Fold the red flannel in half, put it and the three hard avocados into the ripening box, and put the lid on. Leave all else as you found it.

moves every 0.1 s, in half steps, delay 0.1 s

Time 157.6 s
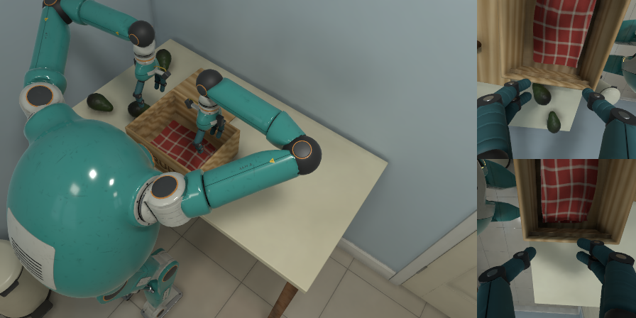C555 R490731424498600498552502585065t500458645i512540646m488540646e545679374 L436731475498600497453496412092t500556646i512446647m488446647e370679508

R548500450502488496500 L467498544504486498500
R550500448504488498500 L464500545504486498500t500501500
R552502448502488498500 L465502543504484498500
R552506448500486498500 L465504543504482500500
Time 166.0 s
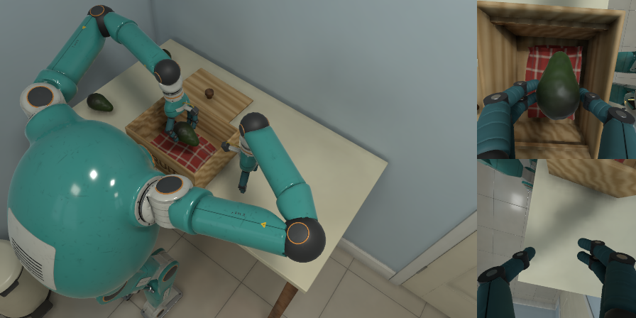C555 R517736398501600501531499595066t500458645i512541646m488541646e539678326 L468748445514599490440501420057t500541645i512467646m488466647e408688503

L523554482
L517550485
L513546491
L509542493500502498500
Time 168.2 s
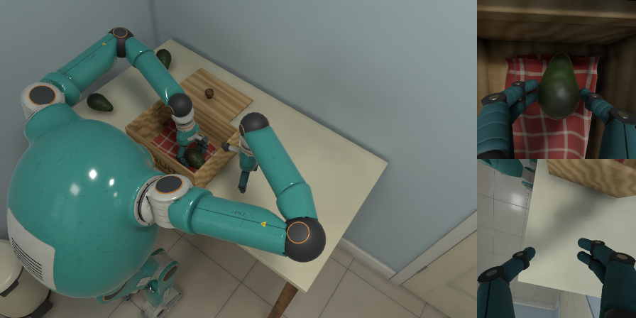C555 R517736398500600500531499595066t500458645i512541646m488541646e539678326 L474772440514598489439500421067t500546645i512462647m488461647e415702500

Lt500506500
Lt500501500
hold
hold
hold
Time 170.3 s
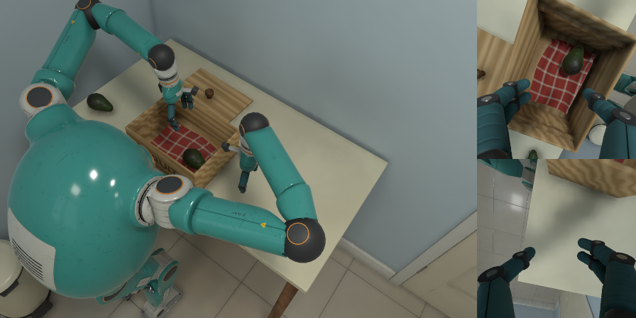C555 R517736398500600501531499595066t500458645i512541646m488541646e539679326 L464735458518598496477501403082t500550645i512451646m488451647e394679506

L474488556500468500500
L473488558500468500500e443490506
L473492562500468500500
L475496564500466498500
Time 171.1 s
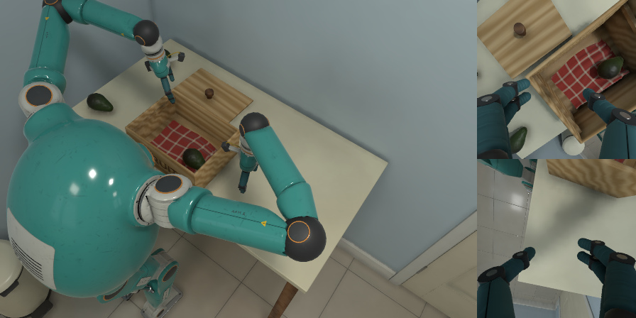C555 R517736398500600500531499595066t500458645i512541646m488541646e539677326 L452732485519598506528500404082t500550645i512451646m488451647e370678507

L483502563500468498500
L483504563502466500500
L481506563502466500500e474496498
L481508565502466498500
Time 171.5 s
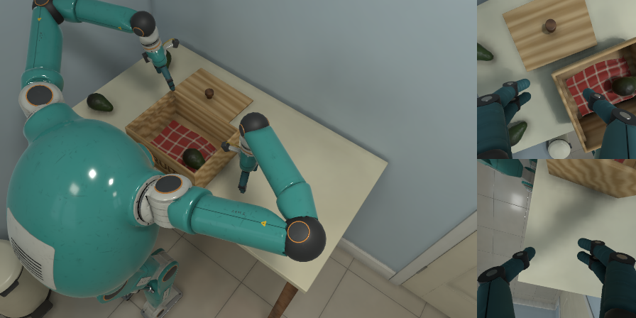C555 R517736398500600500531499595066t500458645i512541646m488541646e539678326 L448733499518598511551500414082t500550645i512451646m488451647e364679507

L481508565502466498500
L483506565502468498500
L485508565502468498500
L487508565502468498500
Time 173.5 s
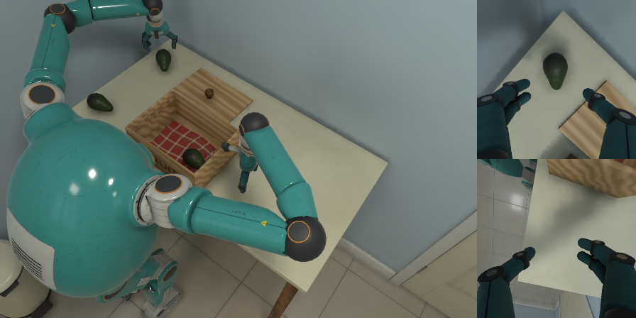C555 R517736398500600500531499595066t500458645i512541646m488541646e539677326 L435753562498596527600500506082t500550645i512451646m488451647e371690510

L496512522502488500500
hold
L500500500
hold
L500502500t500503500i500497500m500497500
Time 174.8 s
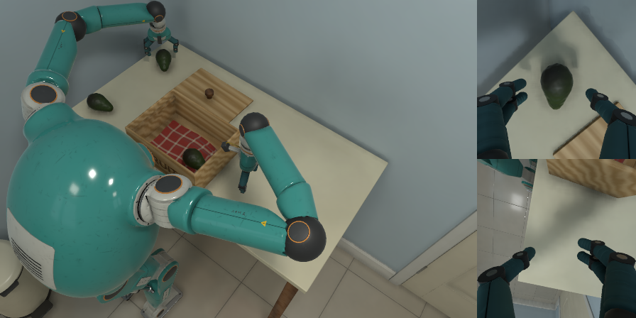C555 R517736398500600500531499595066t500458645i512541646m488541646e539677326 L434766569497596527599499513092t500555645i512446646m488446647e376698511

L499540512
L499536510
L500528506
L500518504
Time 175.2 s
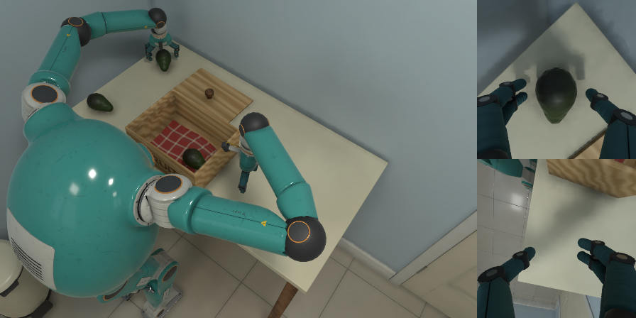C555 R517736398500600500531499595066t500458645i512541646m488541646e539677326 L434774571497596527599499513092t500555645i512446646m488446647e378702511

L500508502
L500504500
hold
hold
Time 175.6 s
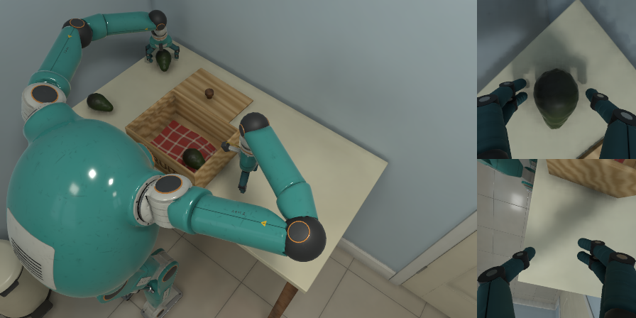C555 R517736398500600500531499595066t500458645i512541646m488541646e539677326 L434775571497596527599499513092t500555645i512446646m488446647e378703511

Lt500492500i500505500m500504500
Lt500484500i500512500m500512500
Lt500486500i500512500m500512500
Lt500493500i500512500m500512500
Li500512500m500512500
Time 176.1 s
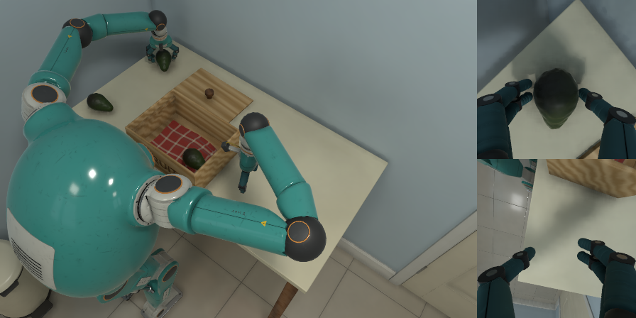C555 R517736398500600500531499595066t500458645i512541646m488541646e539677326 L434775571497596527599499513067t500541645i512457646m488457647e378703511

Lt500499500i500512500m500512500
Lt500496500i500507500m500512500
Lt500497500i500501500m500501500
Lt500489498i500503499m500503499
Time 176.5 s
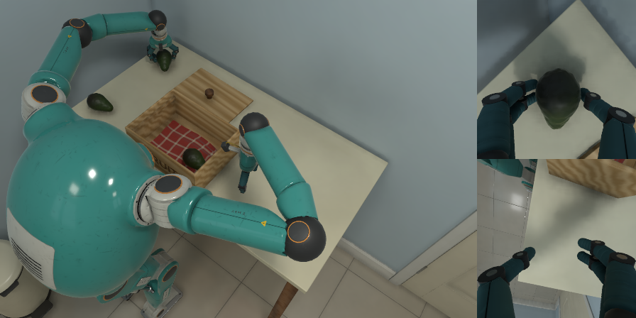C555 R517736398500600500531499595066t500458645i512541646m488541646e539677326 L434775571497596527599499513061t500542646i512464647m488465647e378703511

Lt500483497i500508498m500507498
Lt500483497i500511498m500510498
Lt500483498i500514498m500513498
Lm500514498
hold
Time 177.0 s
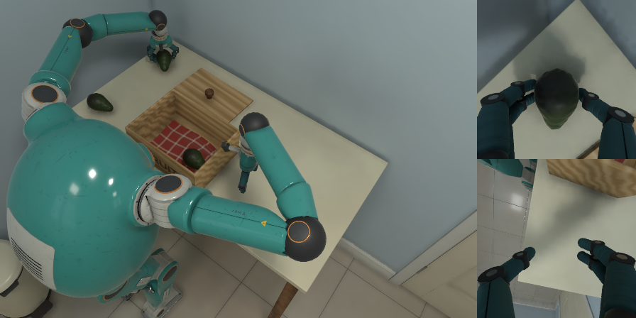C555 R517736398500600500531499595066t500458645i512541646m488541646e539677326 L434775571497596527599499513058t500539645i512463646m488464647e378703511

Lt500484497
L500498500
L500488498
L500476498
L500468496
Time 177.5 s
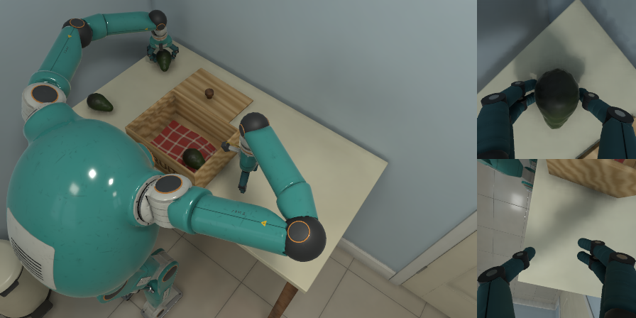C555 R517736398500600500531500595066t500458645i512541646m488541646e539677326 L434774571497596527599499513058t500539645i512464646m488464647e378702511

L503462492500502500500
L503458490
L503458488500502500500
L503458484500504500500
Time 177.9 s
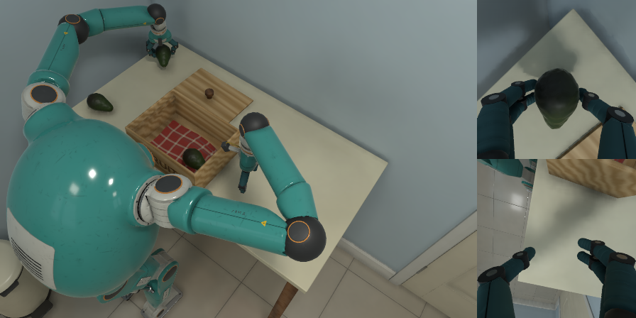C555 R517736398500600500531499595066t500458645i512541646m488541646e539677326 L435766569497596527599499512058t500539645i512464646m488464647e376697511

L504456480500506502500e486470499
L504454474500508500500
L505452466498510500500
L507444460500512500500
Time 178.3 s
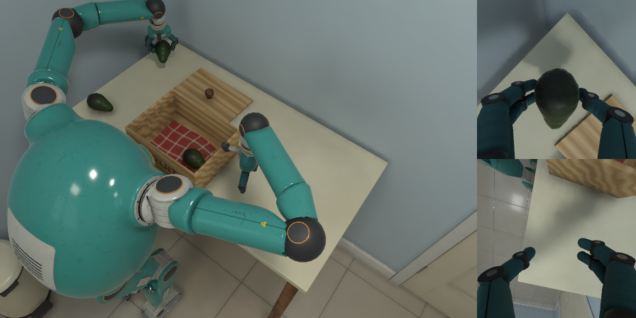C555 R517736398500600501531499595066t500458645i512541646m488541646e539678326 L436754564499596527600499505058t500539645i512464646m488464647e372691510

L508452450500514502500
L512452445500514500500
L517454439498514500500
L519460435498514500500
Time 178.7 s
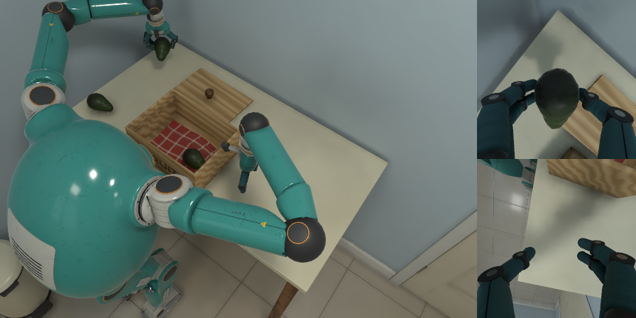C555 R517736398500600500531499595066t500458645i512541646m488541646e539678326 L438745553502596528600500496058t500539645i512464646m488464647e367686509

L521466433498514500500
L519474433500516500500
L519480431500516500500
L520482427498516500500e502482496
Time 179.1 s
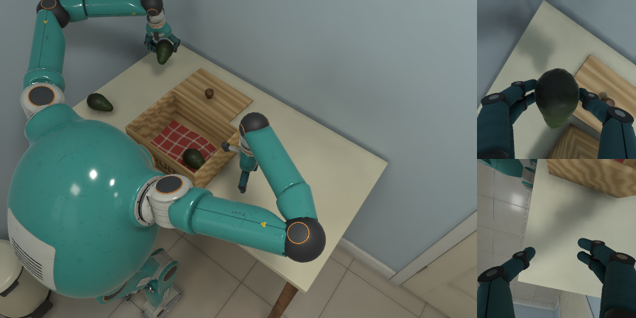C555 R517736398500600500531499595066t500458645i512541646m488541646e539678326 L442739539505596528599500484058t500539645i512464646m488464647e366683508

L520484423498518500500
L520484419500518500500
L520486417500516500500
L522488417498518500500
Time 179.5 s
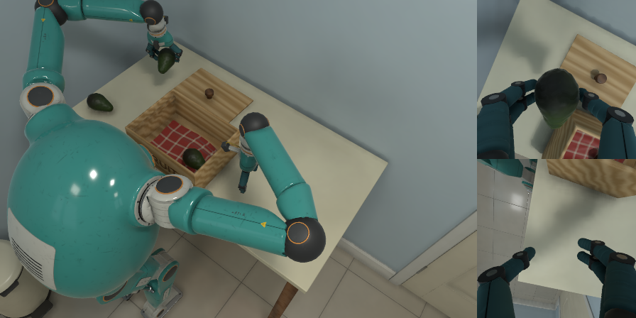C555 R517736398500600500531500595066t500458645i512541646m488541646e539678326 L447735521508596527596500472058t500539645i512464646m488464647e368679508

L524490418498518502500
L526492416500516500500
L530492416500516500500e540486497
L530496422498518500500
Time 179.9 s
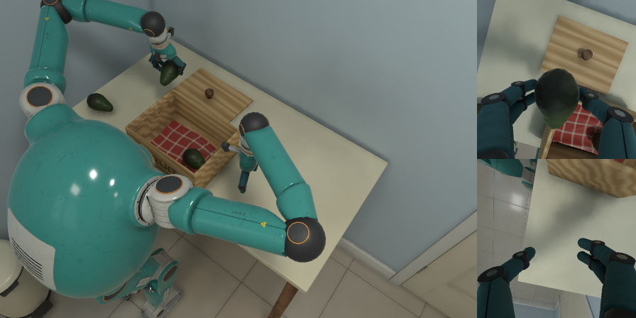C555 R517736398500600500531499595066t500458645i512541646m488541646e539678326 L453733503512596526591500459058t500539645i512464646m488464647e375677507

L528500426498516500500
L530508422500514500500
L534512418500514500500
L534520422498514500500e563498489
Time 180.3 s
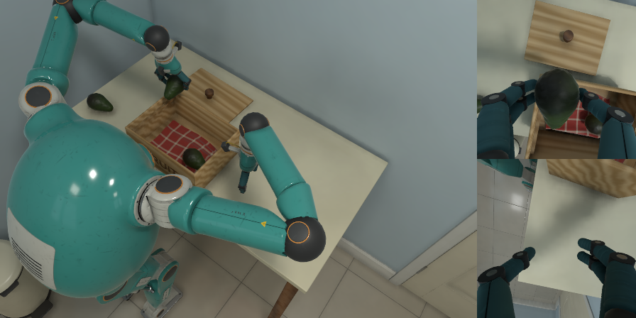C555 R517736398500600500531500595066t500458645i512541646m488541646e539678326 L460734486515596524586500449058t500539645i512464646m488464647e387677506

L532522428498512500500
L527526442500510500500
L519532455500510500500
L517542467
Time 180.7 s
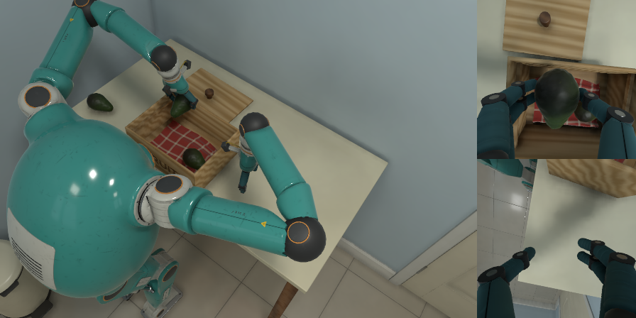C555 R517736398500600500531499595066t500458645i512541646m488541646e539678326 L466740471516596522581500441058t500539645i512464646m488464647e399678504

L514550475498504500500
L511560481
L509562487500502498500
L507560490
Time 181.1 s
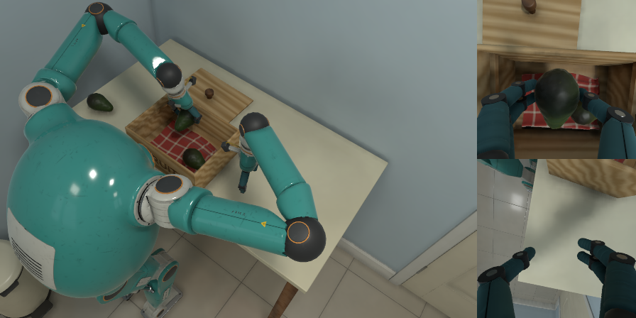C555 R517736398500600500531499595066t500458645i512541646m488541646e539678326 L469752466517596521579500439058t500539645i512464646m488464647e405686504

L504554494500502500500
L502548498e512524499
L502544500
L502538500
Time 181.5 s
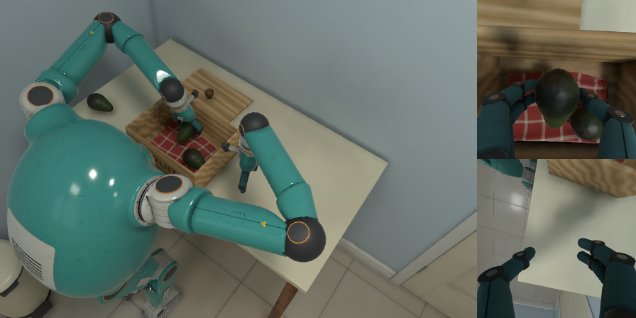C555 R517736398500600500531500595066t500458645i512541646m488541646e539678326 L470764465517596521579500438058t500539645i512464646m488464647e408692504

L500534500
L498530500
L500524500
hold
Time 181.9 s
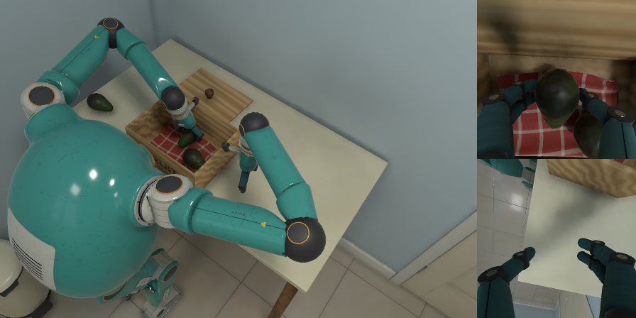C555 R517736398500600501531499595066t500458645i512541646m488541646e539678326 L470771465517596521579500438058t500539645i512464646m488464647e409697504

L500504500
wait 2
Lt500488498i500510499m500510498
Lt500496500i500503500m500503500
Lt500501500i500499500m500499500
Lt500502500i500498500m500498500
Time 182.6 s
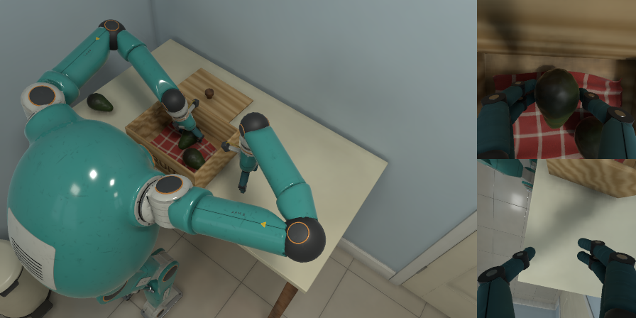C555 R517736398500600500531499595066t500458645i512541646m488541646e539678326 L470772465517596521579499438059t500540646i512463647m488464647e409697504

Lt500503500i500497500m500497500
Lt500504500i500496500m500496500
Lt500510500i500489500m500489500
Lt500507500
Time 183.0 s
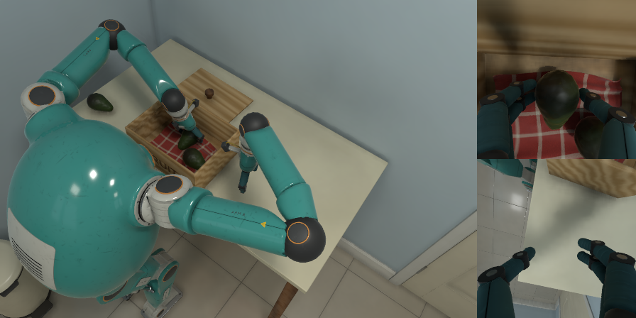C555 R517736398500600500531499595066t500458645i512541646m488541646e539678326 L470772465517596521579499438067t500544646i512460647m488460647e409697504

Li500493500
hold
hold
hold
L500482498
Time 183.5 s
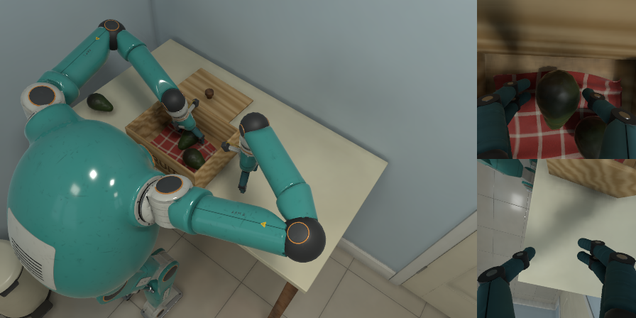C555 R517736398500600500531499595066t500458645i512541646m488541646e539678326 L470772465517596521579499438081t500550646i512452647m488451647e409697504

L500464498
L500456500
L498452500498500502500
L494448498
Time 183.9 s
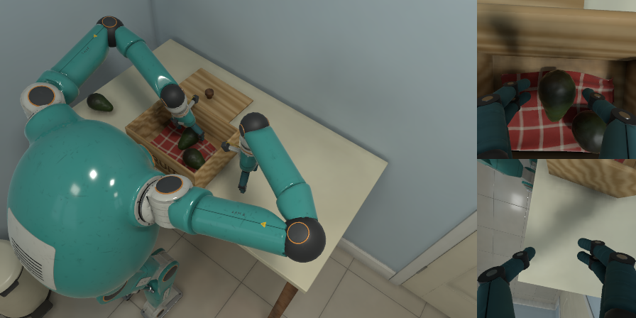C555 R517736398500600500531499595066t500458645i512541646m488541646e539678326 L470765465517596521579499438081t500550646i512452647m488451647e407692504

L492446497498502502500e488460497
L490440499498506502500
L486436503498508502500
L477440508498510504500
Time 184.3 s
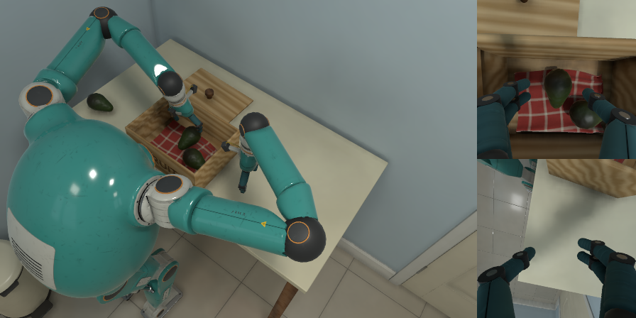C555 R517736398500600500531499595066t500458645i512541646m488541646e539678326 L468752465517597519577499436081t500550646i512452647m488451647e403683504

L471442512498512504500
L465454513498514504500
L461464515498518502500
L452474520498522502500
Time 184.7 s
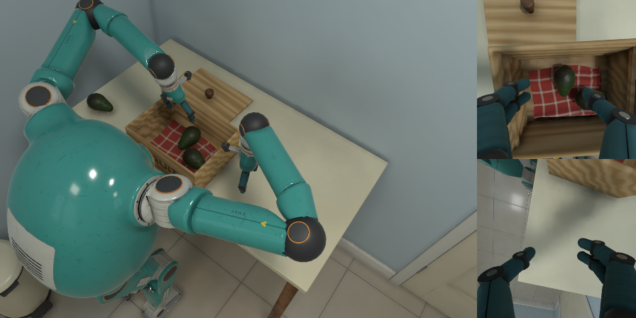C555 R517736398500600500531499595066t500458645i512541646m488541646e539678326 L461740467516597516570500429081t500550646i512452647m488451647e392678506

L442482524498526504500
L434484529498528504500
L429486535498528504500
L425488536498528504500e392496496
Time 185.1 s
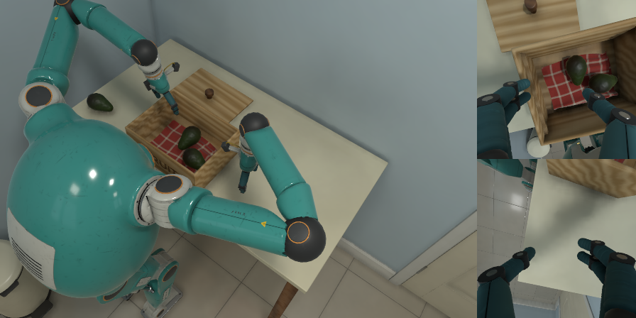C555 R517736398500600501531499595066t500458645i512541646m488541646e539678326 L448736473517598511554500416081t500550646i512452647m488451647e373678507

L423492536500528504500
L421492534500528502500
L421494534498528504500
L423496534498526504500
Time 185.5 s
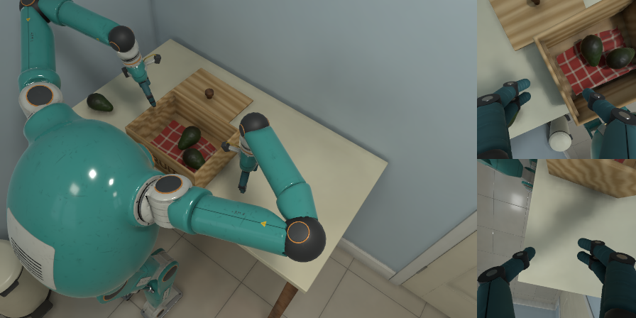C555 R517736398500600501531499595066t500458645i512541646m488541646e539678326 L431734480518598506535500406081t500550646i512452647m488451647e348678503

L425500534500526502500
L425504534502526502500
L427508533500524502500
L429510533500524502500
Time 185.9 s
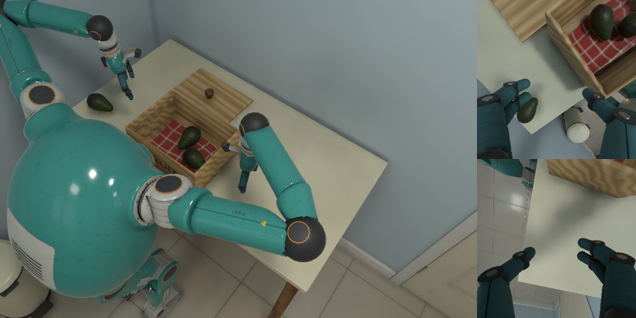C555 R517736398500600501531499595066t500458645i512541646m488541646e539678326 L414734488517599503516500401081t500550646i512452647m488451647e328677491

L431512535500524504500
L433516533500524504500
L437520533502522502500e456500450
L442520530502522502500
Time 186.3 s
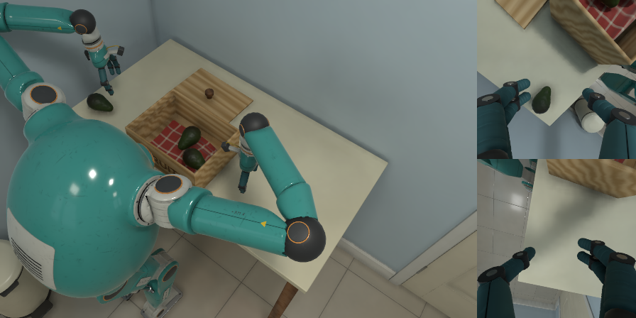C555 R517736398500600501531499595066t500458645i512541646m488541646e539678326 L399738495515599499499500400081t500550646i512452647m488451647e316676479

L446518524500522502500
L448518522500520502500
L452522518500516502500
L457526517500514500500
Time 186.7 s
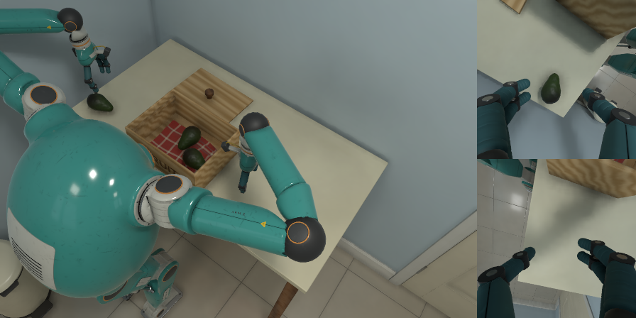C555 R517736398500600501531499595066t500458645i512541646m488541646e539678326 L387742500514599497483500401081t500550646i512452647m488451647e310676471

L461530517500512500500
L465534513502510500500
L469536512502508500500
L471534512500508500500
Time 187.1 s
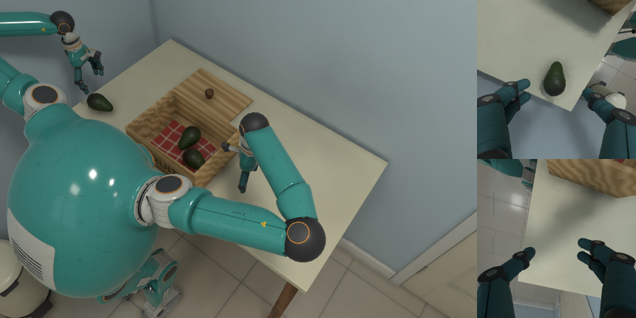C555 R517736398500600500531499595066t500458645i512541646m488541646e539678326 L379749503514599496475500403081t500550646i512452647m488451647e308675467

L473532510500508502500
L485520507
L496506502
hold
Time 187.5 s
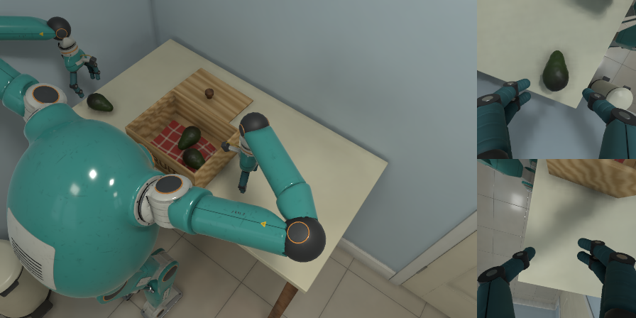C555 R517736398500600500531499595066t500458645i512541646m488541646e539678326 L374754505513599496470500404081t500550646i512452647m488451647e308675466

hold
L500506500t500504500i500496500m500496500
L502514500t500506500i500494500m500495500
L504524500t500505500
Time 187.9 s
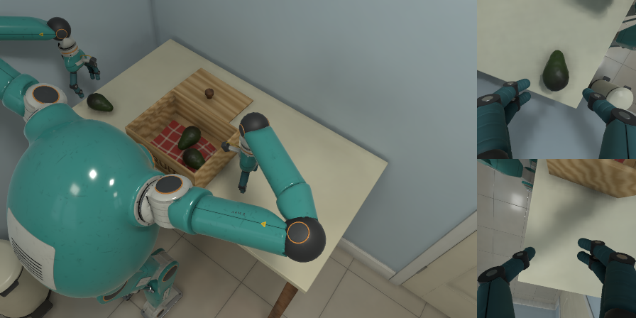C555 R517736398500600500531499595066t500458645i512541646m488541646e539678326 L374755505513599496471500404085t500551646i512450647m488450647e308675467

L504530500500502498500
L504536498
L506540498
L506542498
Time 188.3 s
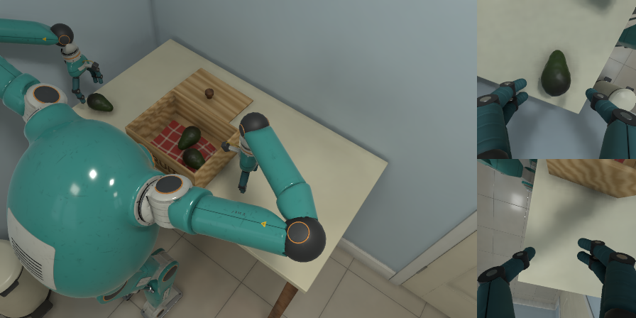C555 R517736398500600500531499595066t500458645i512541646m488541646e539678326 L375762505514599495470500405092t500555646i512446647m488447647e310675470

L504542498500502500500
L504536498
L506532498
L504526500502500500500
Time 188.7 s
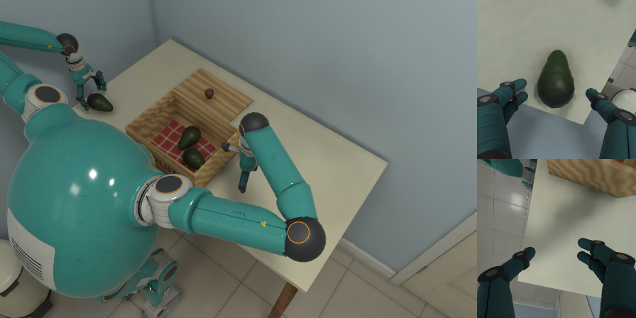C555 R517736398500600500531499595066t500458645i512541646m488541646e539678326 L376771504514599495469500405092t500555646i512446647m488446647e312677475

L502520502
hold
L500504500
hold
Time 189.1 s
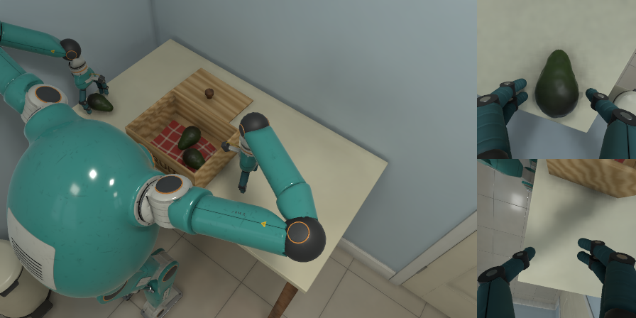C555 R517736398500600500531499595066t500458645i512541646m488541646e539678326 L377775505514599496469501405092t500555646i512446647m488446647e313677476

hold
Lt500494500i500504500m500503500
Lt500486500i500512500m500511500
Lm500511500
Lt500492500i500512500m500511500
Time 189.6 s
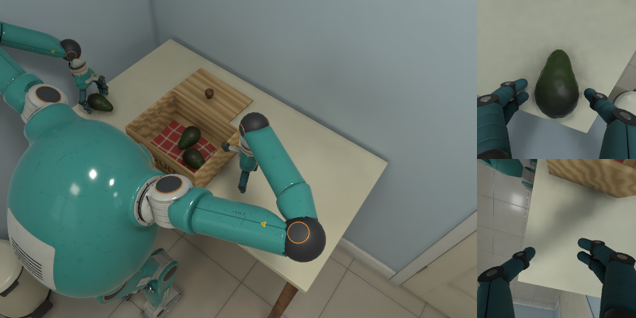C555 R517736398500600500531499595066t500458645i512541646m488541646e539678326 L377775505514599496469501405077t500547646i512452647m488452647e313677476

Lt500497500i500512500m500512500
Lt500498500i500512500m500512500
Lt500496500i500512500m500512500
Lt500500499i500501500m500500499
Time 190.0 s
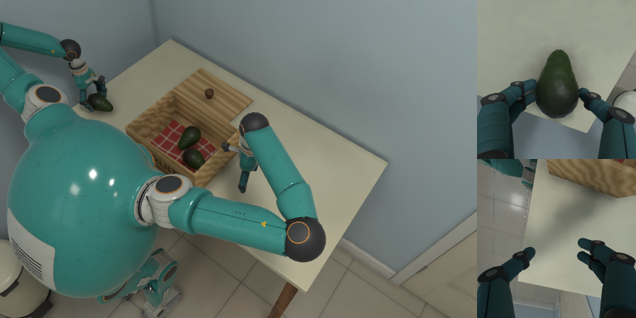C555 R517736398500600500531499595066t500458645i512541646m488541646e539678326 L377775505514599496469501405061t500543646i512465647m488465647e313677476

Lt500493499i500502499m500502499
Lt500486498i500506498m500506498
Lt500483498i500511498m500511498
Li500512498
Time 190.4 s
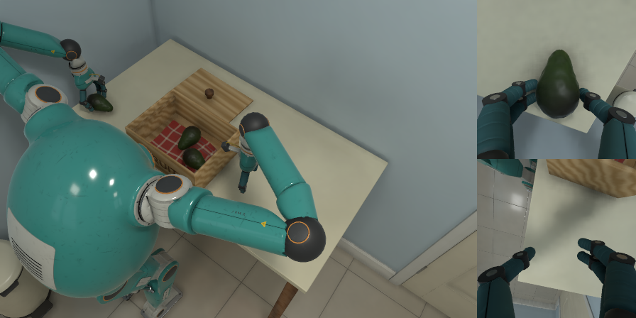C555 R517736398500600500531499595066t500458645i512541646m488541646e539678326 L377775505514599496469500405058t500540645i512465647m488465646e313677476

Lt500484498i500514498m500514498
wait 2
L500488500500502500500m500513498
L500476500
L500470500
L502464500
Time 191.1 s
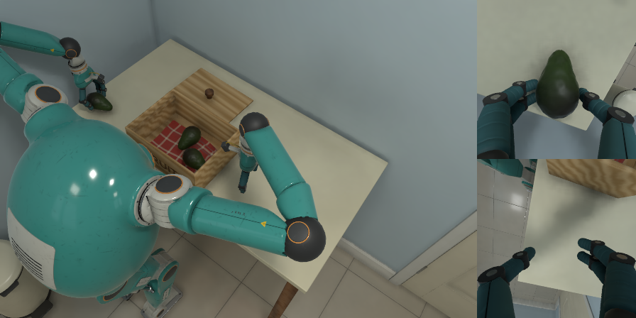C555 R517736398500600500531499595066t500458645i512541646m488541646e539678326 L377772505514599496468500405058t500540645i512465647m488465646e312676474

L504460498500502500500e489502485
L506460496
L506458496500504500500
L506456494
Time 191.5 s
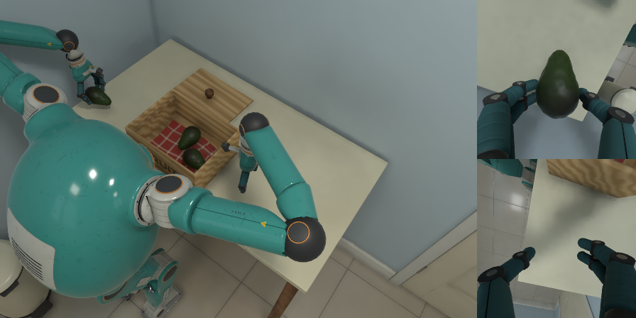C555 R517736398500600500531499595066t500458645i512541646m488541646e539678326 L378763504514599496467501406058t500540645i512465647m488465646e310676471

L515454493500506502500
L521454490500510502500
L529454484500512500500
L538452479500512500500
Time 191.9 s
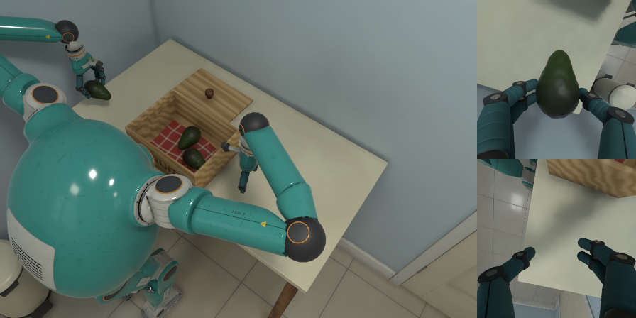C555 R517736398500600500531499595066t500458645i512541646m488541646e539678326 L381753502513599495461501408058t500540645i512465647m488465646e310676471

L544452473500512502500
L551456468500512502500
L555460466500512500500
L557462466500512500500
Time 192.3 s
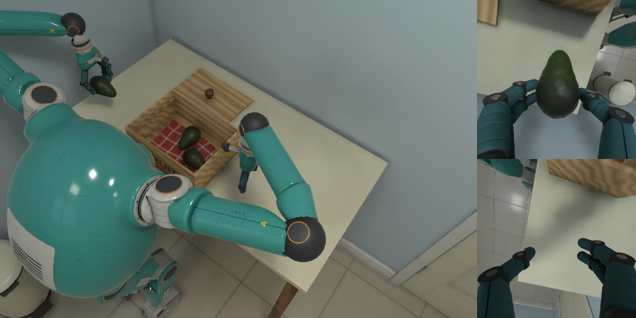C555 R517736398500600500531499595066t500458645i512541646m488541646e539678326 L392743496511599495453501412058t500540645i512465647m488465646e315677478

L559470466498514500500
L561480467500514500500
L563482465500514500500
L563482463500516500500
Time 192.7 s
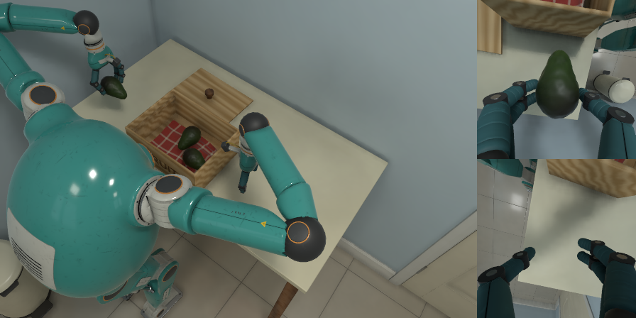C555 R517736398500600500531499595066t500458645i512541646m488541646e539678326 L405737489510599494444501417058t500540645i512465647m488465646e326678490

L563484461500516502500
L565488461500514500500e581496546
L565492461500514500500
L565494459500514500500
